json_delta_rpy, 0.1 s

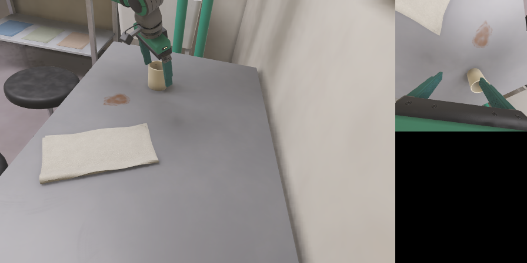R 330 -59 137, -35 11 -93, -68 -72 17, 115. Camera 1143 67 583, -77 5 -64, -7 98 16

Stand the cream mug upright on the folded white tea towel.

{"arm": {"position": {"x": -8.5, "y": -0.4, "z": -1.3}, "rotation": {"roll": 1.5, "pitch": 1.4, "yaw": 5.9}, "grip": 0.91}}
